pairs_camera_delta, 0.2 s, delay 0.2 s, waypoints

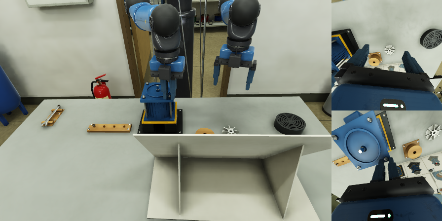R 12 -52 628, 6 78 63, 97 10 -22, 15. L 224 -94 661, 6 78 63, 92 20 -33, 94. Camera 525, -6 -78 -63

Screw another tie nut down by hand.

R: position x=+4 y=+0 z=+0 rotation rx=-1.4 ry=-18.4 rz=-14.9 | L: position x=+0 y=+0 z=+1 rotation rx=-0.1 ry=-0.2 rz=-0.1
